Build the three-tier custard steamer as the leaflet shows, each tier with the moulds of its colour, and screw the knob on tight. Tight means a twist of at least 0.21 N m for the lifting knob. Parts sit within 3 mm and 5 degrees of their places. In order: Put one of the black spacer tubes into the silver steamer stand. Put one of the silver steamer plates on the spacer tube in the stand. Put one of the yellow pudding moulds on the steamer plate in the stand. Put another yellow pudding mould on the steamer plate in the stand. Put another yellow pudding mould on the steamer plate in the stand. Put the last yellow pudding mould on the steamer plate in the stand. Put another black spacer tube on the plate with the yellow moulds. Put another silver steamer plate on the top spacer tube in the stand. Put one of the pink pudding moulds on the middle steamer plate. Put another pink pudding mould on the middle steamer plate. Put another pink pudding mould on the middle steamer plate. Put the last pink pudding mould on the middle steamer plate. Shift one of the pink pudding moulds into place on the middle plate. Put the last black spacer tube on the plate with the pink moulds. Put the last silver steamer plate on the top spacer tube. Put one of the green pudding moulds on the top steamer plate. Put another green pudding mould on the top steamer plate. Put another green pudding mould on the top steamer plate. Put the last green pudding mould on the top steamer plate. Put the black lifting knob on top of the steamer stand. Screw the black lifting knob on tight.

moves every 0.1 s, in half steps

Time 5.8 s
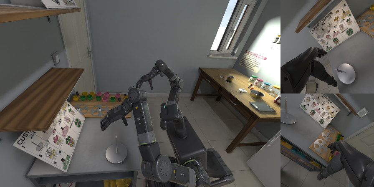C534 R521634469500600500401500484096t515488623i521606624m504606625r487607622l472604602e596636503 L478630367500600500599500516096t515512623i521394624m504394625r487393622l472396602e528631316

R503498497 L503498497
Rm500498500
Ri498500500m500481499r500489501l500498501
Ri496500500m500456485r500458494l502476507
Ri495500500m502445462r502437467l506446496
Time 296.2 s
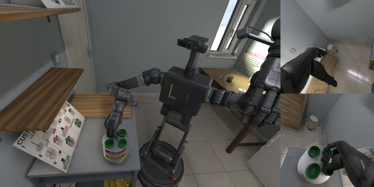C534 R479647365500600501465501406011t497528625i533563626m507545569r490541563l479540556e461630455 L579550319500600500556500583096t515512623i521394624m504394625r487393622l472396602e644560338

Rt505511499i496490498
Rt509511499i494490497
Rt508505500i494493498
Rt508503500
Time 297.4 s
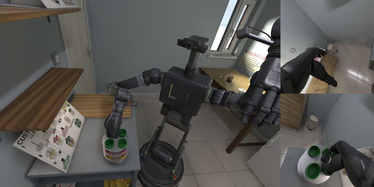C534 R479647366500600501465501406015t515525625i515567626m507545569r490541563l479540556e461630455 L579550319500600500556500583096t515512623i521394624m504394625r487393622l472396602e644560338

Rt503496500i499504500
Rt501495499i499504499
Rt495497500i504503500
Rt487501500i511499500
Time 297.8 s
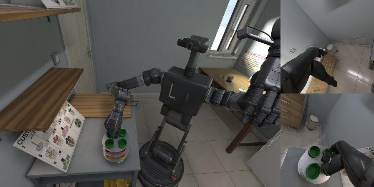C534 R479647365500600501465501406022t514521624i517571625m507545569r490541563l479540556e461630455 L579550319500600500556500583096t515512623i521394624m504394625r487393622l472396602e644560338

Rt482506500i516494500
Rt484509500i515492500
Rt493509499i507491499
Rt502510500i499491499
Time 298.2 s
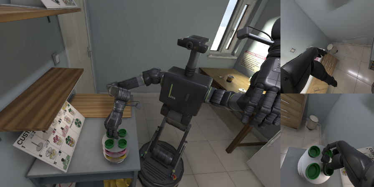C534 R479647365500600501465501406008t497530624i533562625m507545569r490541563l479540556e461630455 L579550319500600500556500583096t515512623i521394624m504394625r487393622l472396602e644560338

Rt508511499i494489498
Rt509507500i494492498
Rt508504500
Rt508503500i494494498
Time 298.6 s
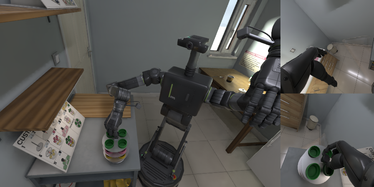C534 R479646365500600501465501406004t501533624i530560625m507545569r490541563l479540556e461630455 L579550319500600500556500583096t515512623i521394624m504394625r487393622l472396602e644560338

Rt509503499i493495497
Rt511504498i492495497
Rt512505498i492494497
Rt512506498i492493497
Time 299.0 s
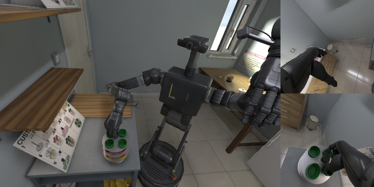C534 R479647365500600501465501406012t508527624i522565625m507545569r490541563l479540556e461630455 L579550319500600500556500583096t515512623i521394624m504394625r487393622l472396602e644560338

Rt511508498i493492498
Rt510510498
Rt505500500i497500500
Rt503497500i498503500
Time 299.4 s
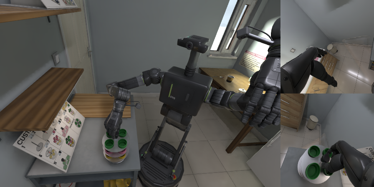C534 R479647366500600501465501406015t516525625i515567626m507545569r490541563l479540556e461630455 L579550319500600500556500583096t515512623i521394624m504394625r487393622l472396602e644560338

Rt502495499i499504499
Rt498496499i501503499
Rt491499500i509501500
Rt483504500i515497500
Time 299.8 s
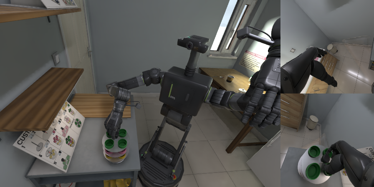C534 R479647365500600501465501406022t511521624i520571625m507545569r490541563l479540556e461630455 L579550319500600500556500583096t515512623i521394624m504394625r487393622l472396602e644560338

Rt483508500i517492500
Rt489509500i510491500
Rt499510500i502491499
Rt506511499i495490498
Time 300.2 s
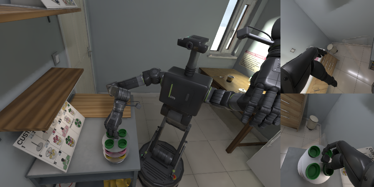C534 R479647365500600501465501406006t499531625i532560625m507545569r490541563l479540556e461630455 L579550319500600500556500583096t515512623i521394624m504394625r487393622l472396602e644560338

Rt508511499i493490497
Rt507505500i494493498
Rt508504500i495494498
Rt509503499i494494498
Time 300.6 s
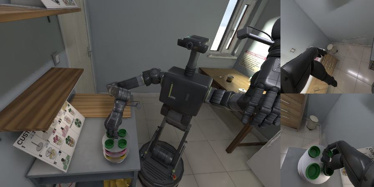C534 R479646365500600501465501406005t501532624i529561625m507545569r490541563l479540556e461630455 L579550319500600500556500583096t515512623i521394624m504394625r487393622l472396602e644560338

Rt511504499i493495498
Rt512505498i492494497
Rt513506498i492494497
Rt512508497i492492497
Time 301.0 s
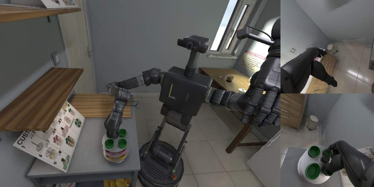C534 R479647365500600501465501406014t510526624i521566625m507545569r490541563l479540556e461630455 L579550319500600500556500583096t515512623i521394624m504394625r487393622l472396602e644560338

Rt511509498
hold
Rt504499500i498502500
Rt502496500i498505500
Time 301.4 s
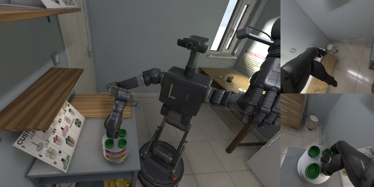C534 R479647366500600501465501406017t516524625i515567625m507545569r490541563l479540556e461630455 L579550319500600500556500583096t515512623i521394624m504394625r487393622l472396602e644560338

Rt501496500i499505500
Rt494497500i506502500
R501500502t486502500i513498500
Rt482507500i517493500
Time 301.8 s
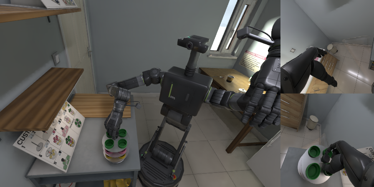C534 R479647365500600501465501406020t507522625i524570625m507545569r490541563l479540556e461630455 L579550319500600500556500583096t515512623i521394624m504394625r487393622l472396602e644560338

Rt486509500i513492500
Rt494509499i505491499
Rt503510499i497490498
Rt508511499i494489498
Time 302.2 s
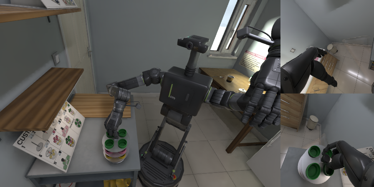C534 R479647365500600501465501406003t500533624i532560625m507545569r490541563l479540556e461630455 L579550319500600500556500583096t515512623i521394624m504394625r487393622l472396602e644560338

Rt509506500i495492498
Rt508504500i495494498
Rt509503500i494495498
Rt510503499i493495497
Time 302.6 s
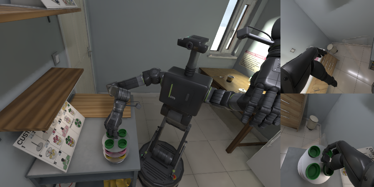C534 R479647365500600501465501406006t502531624i529561625m507545569r490541563l479540556e461630455 L579550319500600500556500583096t515512623i521394624m504394625r487393622l472396602e644560338

Rt511504498i492494497
Rt512505498i491494497
Rt512507498i491493497
Rt512508498i493492498
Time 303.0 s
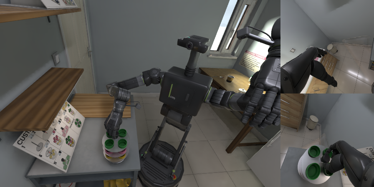C534 R479647365500600501465501406014t511526624i518566625m507545569r490541563l479540556e461630455 L579550319500600500556500583096t515512623i521394624m504394625r487393622l472396602e644560338

Rt510510498
Rt505500500i498500500
Rt503497500i499503500
Rt502495500i499504500
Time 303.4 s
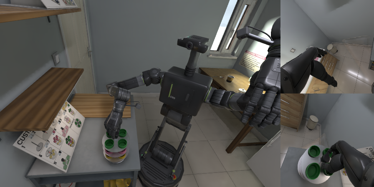C534 R479647366500600501465501406018t517523625i515569626m507545569r490541563l479540556e461630455 L579550319500600500556500583096t515512623i521394624m504394625r487393622l472396602e644560338

Rt497496500i502503500
Rt489500500i510500500
Rt482505500i516495500
Rt483509499i516492499
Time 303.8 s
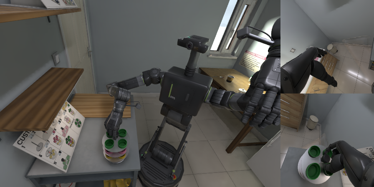C534 R479647365500600501465501406018t503523625i528568626m507545569r490541563l479540556e461630455 L579550319500600500556500583096t515512623i521394624m504394625r487393622l472396602e644560338

Rt491509499i509492499
Rt500510500i500491499
Rt506510500i494490498
Rt508510500i493490498
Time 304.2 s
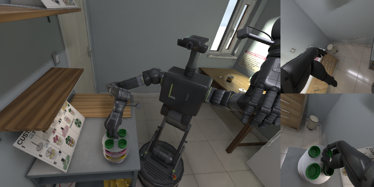C534 R479647365500600501465501406003t500534624i531559625m507545569r490541563l479540556e461630455 L579550319500600500556500583096t515512623i521394624m504394625r487393622l472396602e644560338

Rt508504500i495493498
Ri495494498
Rt510503499i494495497
Rt511504498i493495497
